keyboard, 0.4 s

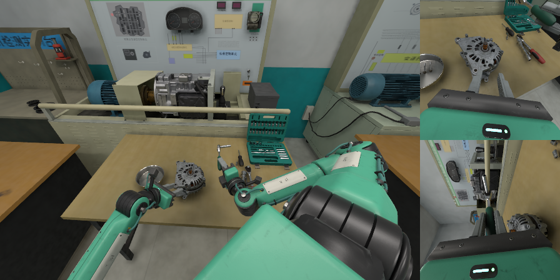R 49 507 489, -35 7 93, 19 98 -1, 21. L -143 578 407, 44 58 68, 84 0 -54, 36. Camera 734, 0 62 79, 100 0 0

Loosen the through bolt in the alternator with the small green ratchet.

R> a16 r13 s11 k7 q14 j24 x21 L> a1 r18 s2 i2 l1
